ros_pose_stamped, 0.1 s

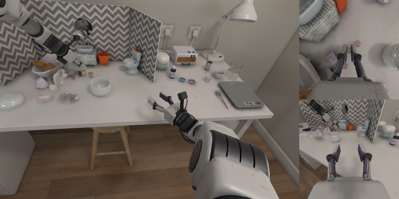R 695 160 871, 26 96 -4, 97 -26 0, 52. L 677 633 828, 58 -4 -81, -7 -100 0, 10. Camera 230 -96 1326, 64 40 -66, 60 -80 10
right_pose: {position: {x: 0.6945, y: 0.1603, z: 0.8711}, orientation: {x: -0.573, y: -0.439, z: -0.550, w: 0.421}}
right_gripper: {position: 0.0519}
left_pose: {position: {x: 0.6766, y: 0.6325, z: 0.8281}, orientation: {x: 0.951, y: -0.032, z: 0.308, w: 0.012}}
left_gripper: {position: 0.0100}

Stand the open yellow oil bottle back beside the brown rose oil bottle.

right_pose: {position: {x: 0.6943, y: 0.1602, z: 0.8712}, orientation: {x: -0.572, y: -0.439, z: -0.551, w: 0.422}}
left_pose: {position: {x: 0.6778, y: 0.6313, z: 0.8194}, orientation: {x: 0.950, y: -0.032, z: 0.309, w: 0.012}}
left_gripper: {position: 0.0000}
